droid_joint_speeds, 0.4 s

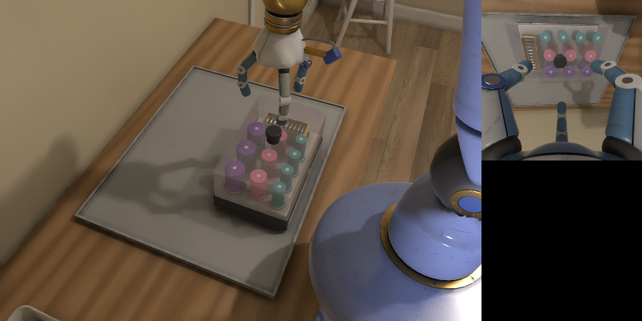R joints -2 11 -24 121 9 50 -97, 401 -109 252, 0 5 -100, 35 93 4, 99, tips 0 -58 146, 50 29 147, -50 29 146. Torso joints 568. Base. Camera 144 424 780, 34 -54 -77, -85 -52 -1

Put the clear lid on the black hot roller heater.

done
